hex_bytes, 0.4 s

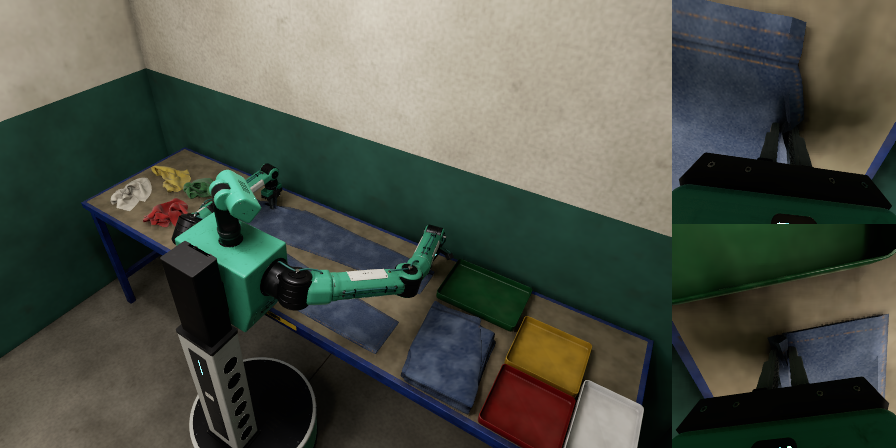R 406 1455 1472, 0 100 0, -57 0 -82, 15. L -328 1455 1950, 0 100 0, 57 0 82, 15. Base. Camera 1470, 0 63 78, 100 0 0

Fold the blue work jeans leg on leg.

80282C7FB8057F97FDECE7FD7D78057FD7FA7F7EF9800800800
